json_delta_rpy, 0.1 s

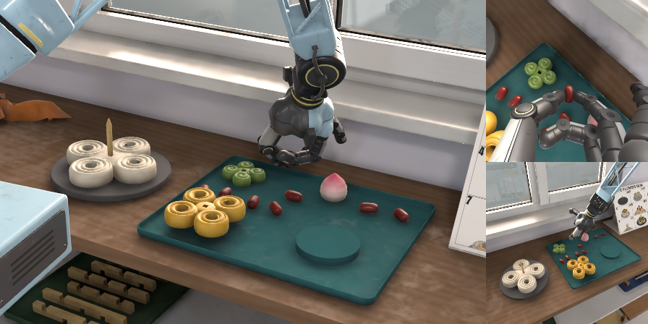R 800 -204 77, 41 28 -87, 56 -83 0, 14, tips 0 -16 177, 30 114 164, 0 22 181, -30 -25 119. Camera -548 -597 716, 85 31 -42, 35 -94 2

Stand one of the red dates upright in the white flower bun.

{"arm": {"position": {"x": -2.7, "y": 8.0, "z": 6.2}, "rotation": {"roll": -0.8, "pitch": 1.0, "yaw": 0.8}, "grip": 0.00}}
